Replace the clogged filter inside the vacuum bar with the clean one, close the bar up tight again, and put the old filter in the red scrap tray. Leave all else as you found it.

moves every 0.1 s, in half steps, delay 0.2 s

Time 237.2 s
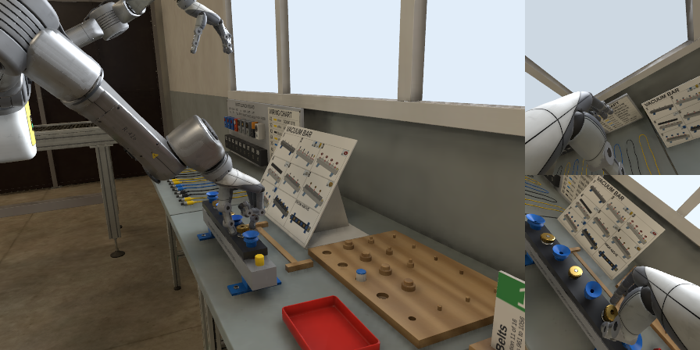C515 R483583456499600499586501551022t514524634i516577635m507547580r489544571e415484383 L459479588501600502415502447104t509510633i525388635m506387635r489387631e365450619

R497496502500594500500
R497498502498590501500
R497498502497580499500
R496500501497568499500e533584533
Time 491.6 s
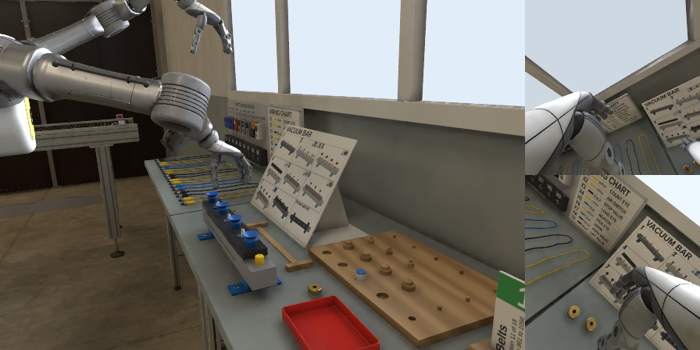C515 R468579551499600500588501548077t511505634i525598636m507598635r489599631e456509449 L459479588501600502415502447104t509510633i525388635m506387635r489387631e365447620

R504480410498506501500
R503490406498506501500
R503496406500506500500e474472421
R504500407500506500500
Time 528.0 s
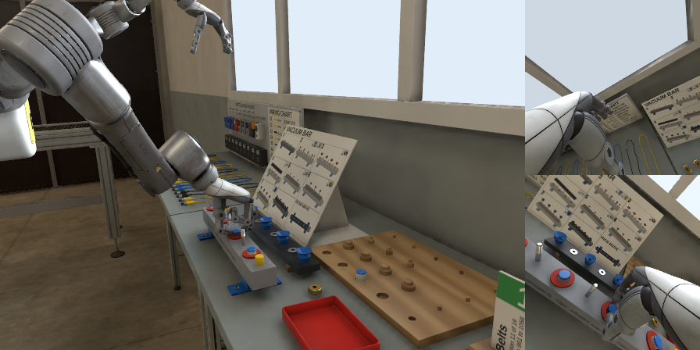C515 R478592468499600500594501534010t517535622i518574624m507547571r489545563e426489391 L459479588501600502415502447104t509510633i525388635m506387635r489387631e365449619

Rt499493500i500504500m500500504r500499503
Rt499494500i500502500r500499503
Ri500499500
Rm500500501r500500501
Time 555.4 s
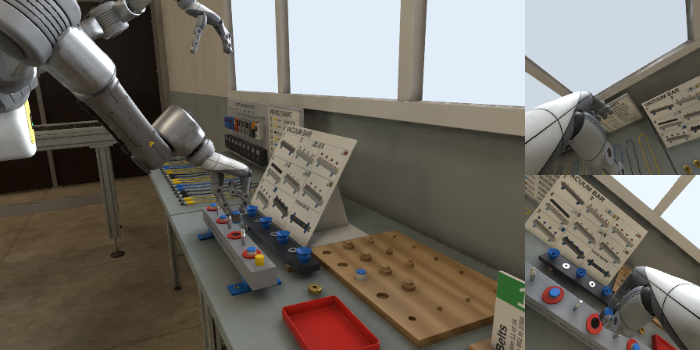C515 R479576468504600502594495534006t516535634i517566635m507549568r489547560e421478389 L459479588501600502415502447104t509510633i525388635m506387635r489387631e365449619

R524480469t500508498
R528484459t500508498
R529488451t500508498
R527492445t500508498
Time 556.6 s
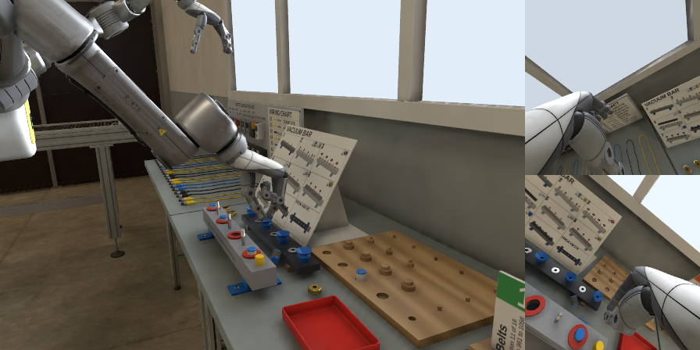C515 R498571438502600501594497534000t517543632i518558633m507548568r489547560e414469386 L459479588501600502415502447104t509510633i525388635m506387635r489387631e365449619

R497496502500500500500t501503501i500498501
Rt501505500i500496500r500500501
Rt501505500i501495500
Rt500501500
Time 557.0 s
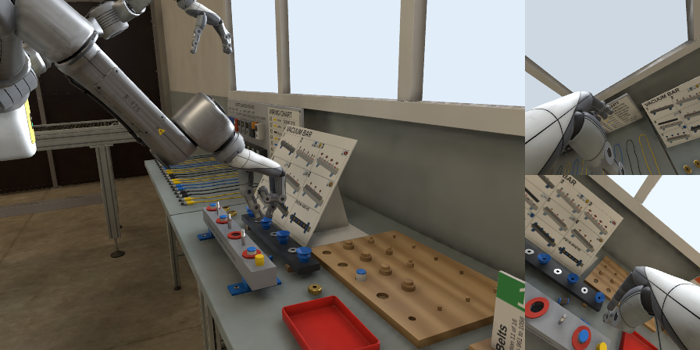C515 R496571443502600501594497534000t517542635i517561636m507547580r489544572e414469386 L459479588501600502415502447104t509510633i525388635m506387635r489387631e365449619

R496498501t501505498i501495498m500500499r500500499
Rt501511496i501490496m500500496r500500497
Rt501511497i501491497r500500497
Rt501510497m500500497r500500497
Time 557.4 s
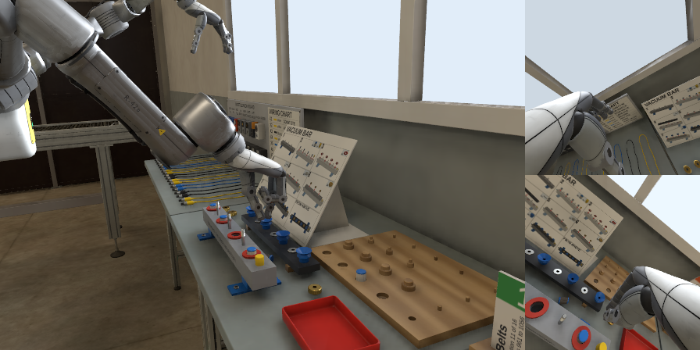C515 R496571443502600501594497534000t517544634i518557635m507548580r489544571e414469386 L459479588501600502415502447104t509510633i525388635m506387635r489387631e365449619

Rt501509497m500500497r500500497
Rt501509497m500500497r500500497
Rt501509497m500500497r500500497
Rt501509497m500500497r500501497
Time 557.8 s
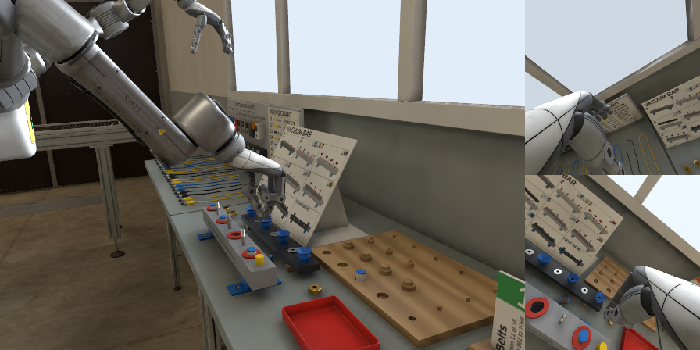C515 R496571443502600501594497534000t518546634i518557636m507548575r489544567e414469386 L459479588501600502415502447104t509510633i525388635m506387635r489387631e365449619

Rt501509497m500500497r500501497
Rt501509497m500500497r500501497
Rt501509497m500500497r500501497
Rt501509497m500501497
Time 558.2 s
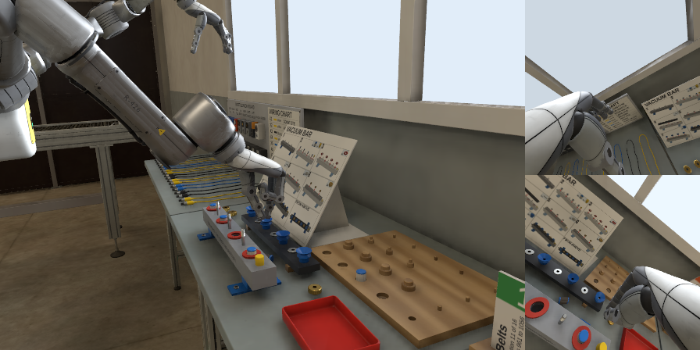C515 R496571443502600501594497534000t518545634i518557636m507548571r489545563e414469386 L459479588501600502415502447104t509510633i525388635m506387635r489387631e365449619

Rt501509497r500501499
Rt501509497
Rt501509497
Rt501509497
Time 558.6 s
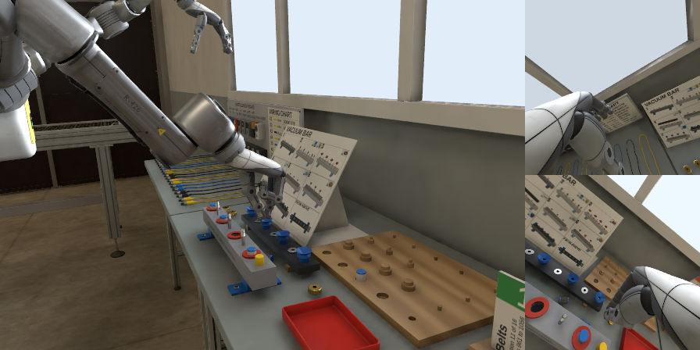C515 R496571443502600501594497534000t518545634i518557636m507549568r489546561e414469386 L459479588501600502415502447104t509510633i525388635m506387635r489387631e365449619

Rt501509497
Rt501509497
Rt501509497
Rt501509497
Rt501509497
Rt501509497e498512501 Le504510492
R502498499t500504498i501496498m500499502r500500501
R507500500t498492500i499508500m500499505r500499506
R520498498t497482500i499518500m500500507
R534504496t497481500i499519500m500499509r500497508
R549506493i499513500r500499505
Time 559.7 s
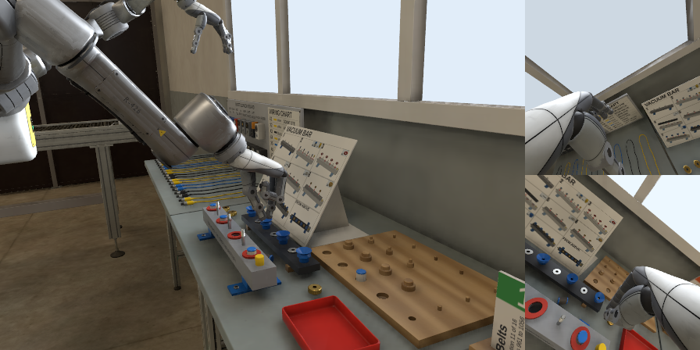C515 R497571443502600501594497534000t517542634i518560635m507548571r489545564e415472386 L459478588501600502415502447104t509510633i525388635m506387635r489387631e365450619

R559506494498500501500r500499504
R568508492m499500502
R574508491t500499500
R578508490m500500501
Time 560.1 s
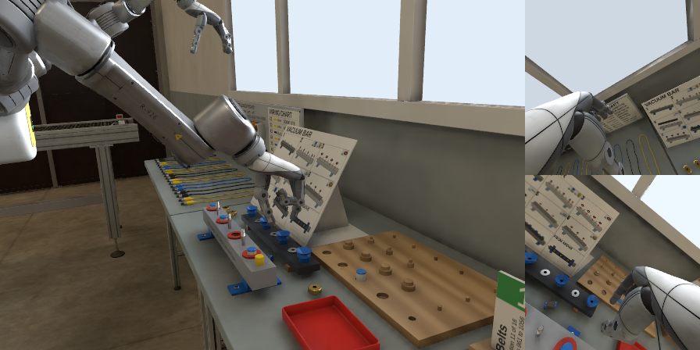C515 R508573441501600501594499535020t514525634i516577635m507547579r489543571e421478389 L459479588501600502415502447104t509510633i525388635m506387635r489387631e365450619

R582508492500502500500
R584510491498502501500
R584514491
R575524492
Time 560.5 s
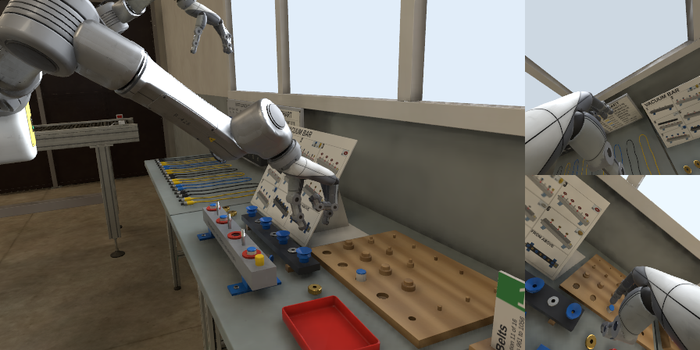C515 R525576439500600502594500534021t514525634i516577635m507547580r489543571e430486396 L459479588501600502415502447104t509510633i525388635m506387635r489387631e365450619

R565538492
R548548491
R532552493497502499500
R514552495
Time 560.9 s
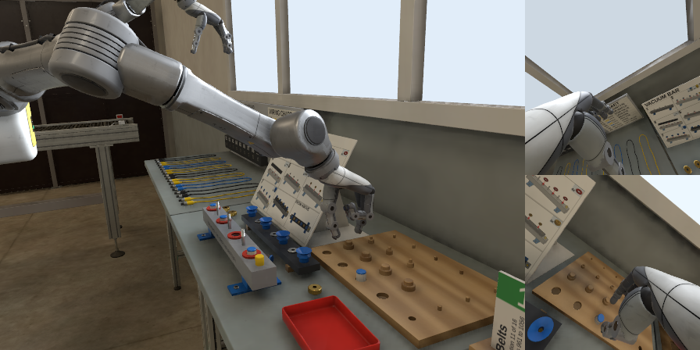C515 R540583438499600502594500534021t514525634i516577635m507547580r489543571e439496405 L459479588501600502415502447104t509510633i525388635m506387635r489387631e365450619

R503546498e519534528
R499534498
R500520500
R497508499
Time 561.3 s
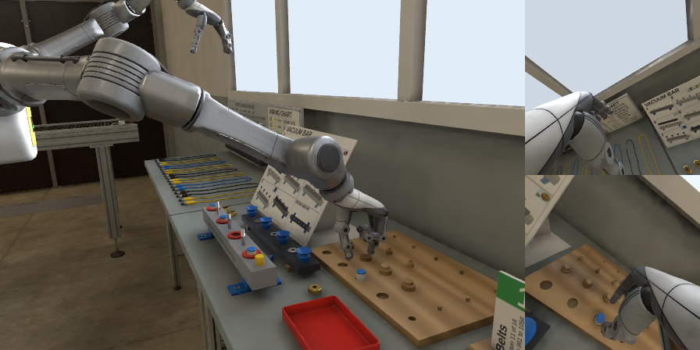C515 R543593437499600501594501534021t514525634i516577635m507547580r489543571e442502410 L459479588501600502415502447104t509510633i525388635m506387635r489387631e365450619

R496502501500500500500
hold
hold
hold
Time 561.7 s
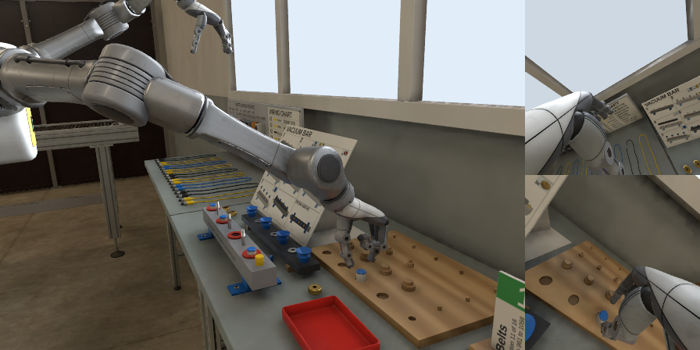C515 R543596437499600501594501534021t514525634i516577635m507547580r489543571e443503410 L459479588501600502415502447104t509510633i525388635m506387635r489387631e365450619

hold
R497494502
R495494503
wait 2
R496496501
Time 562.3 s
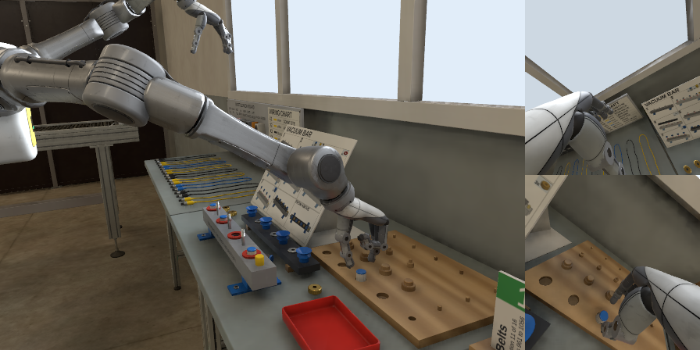C515 R543595437499600501594501533021t514525634i516577635m507547580r489543571e443503410 L459479588501600502415502447104t509510633i525388635m506387635r489387631e365450619

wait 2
R494500502
R494506502
R497512502
R498514501
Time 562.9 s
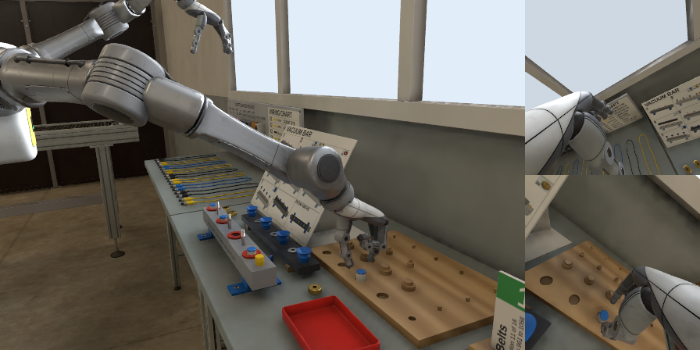C515 R543596437499600501594501533021t514525634i516577635m507547580r489543571e443504410 L459479588501600502415502447104t509510633i525388635m506387635r489387631e365450619

R497516502
R495516503
R497516502
R497514499
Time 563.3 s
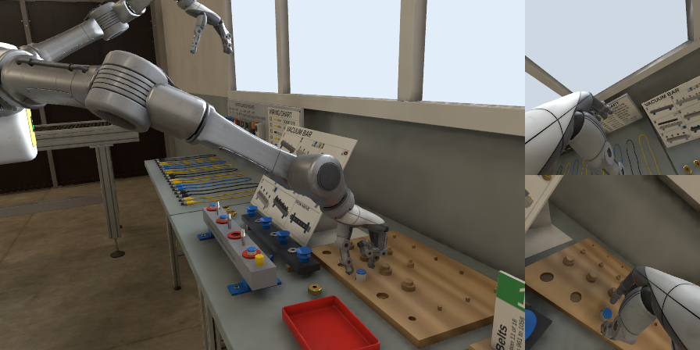C515 R543600437499600501594501534021t514525634i516577635m507547580r489543571e443506411 L459479588501600502415502447104t509510633i525388635m506387635r489387631e365450619

R496510501
R497504502
R497500502
hold
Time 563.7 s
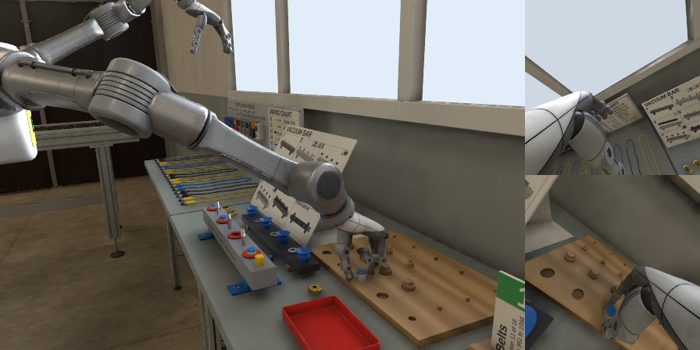C515 R543603437499600501594501534021t514525634i516577635m507547580r489543571e444509413 L459479588501600502415502447104t509510633i525388635m506387635r489387631e365450619

hold
Rt500501500i500499500
Rt501504500i500495500
Rt501505500
Ri500495500
Rt501504500i500495500
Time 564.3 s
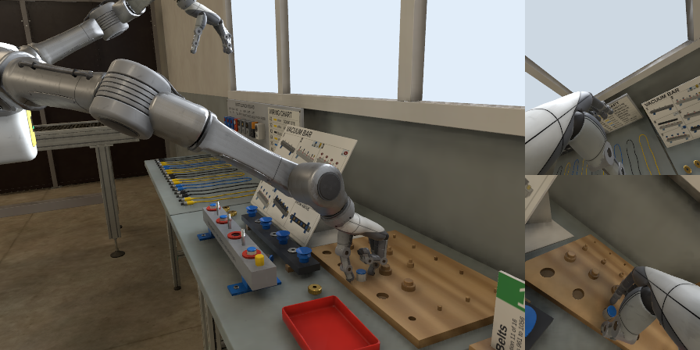C515 R543603437499600501594501534017t515527634i516574636m507547580r489543571e444509413 L459479588501600502415502447104t509510633i525388635m506387635r489387631e365450619

Rt501504500i500495500
Ri500495500
Rt500503500i500494500
Rt501504500i501494500
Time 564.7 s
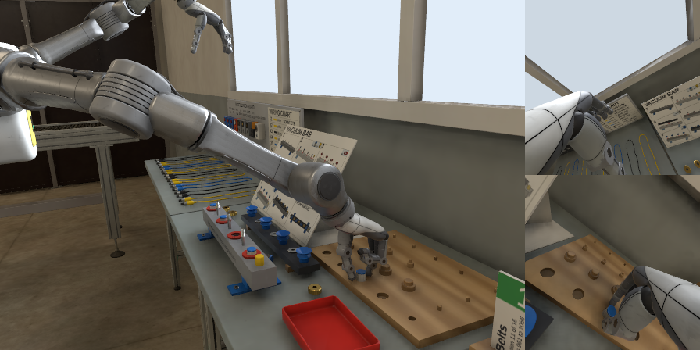C515 R543603437499600501594501533009t516532634i517568636m507547580r489543571e444509413 L459479588501600502415502447104t509510633i525388635m506387635r489387631e365450619

Rt500501500i500498499
Rt500505499i501494498m500500499r500500499
Rt501510497i502490496m500500496r500500497
Rt501512496i502489496
